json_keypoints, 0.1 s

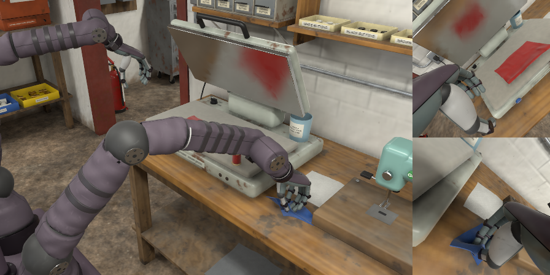R 672 -470 772, 1 -3 -100, 99 -13 1, 0, tips 3 29 137, 19 32 136, 3 43 139, -13 43 136, -28 45 121. L 583 154 1017, 1 0 -100, -98 19 -1, 56, tips 15 -6 139, 21 -77 140, 4 -77 140, -13 -78 136, -27 -81 121. Camera -120 -931 1498, 61 62 -49, 71 -70 0
{"right": {"points": [670.7, -467.0, 892.4, 661.8, -469.2, 772.3, 681.6, -471.7, 772.6], "thumb": [3.4, 29.0, 136.8], "index": [18.6, 31.8, 136.0], "middle": [2.8, 43.0, 139.1], "ring": [-13.0, 43.4, 136.2], "little": [-27.5, 44.9, 121.0]}, "left": {"points": [582.2, 154.2, 1137.0, 545.9, 161.0, 1016.7, 620.3, 146.2, 1017.3], "thumb": [14.9, -6.3, 139.4], "index": [21.1, -77.1, 140.4], "middle": [4.1, -77.2, 140.3], "ring": [-12.5, -78.1, 136.0], "little": [-27.5, -80.8, 121.0]}}

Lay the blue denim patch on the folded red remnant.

{"right": {"points": [676.1, -446.7, 879.2, 666.3, -445.1, 759.2, 686.1, -447.7, 759.2], "thumb": [17.2, 53.8, 129.0], "index": [17.6, 25.4, 131.9], "middle": [4.9, 32.5, 135.6], "ring": [-12.6, 42.8, 135.5], "little": [-27.5, 44.8, 121.1]}, "left": {"points": [582.7, 154.3, 1136.7, 546.3, 161.1, 1016.4, 620.8, 146.2, 1017.0], "thumb": [14.9, -6.0, 139.3], "middle": [4.2, -77.4, 140.2], "ring": [-12.5, -77.4, 135.9], "little": [-27.5, -80.9, 121.0]}}
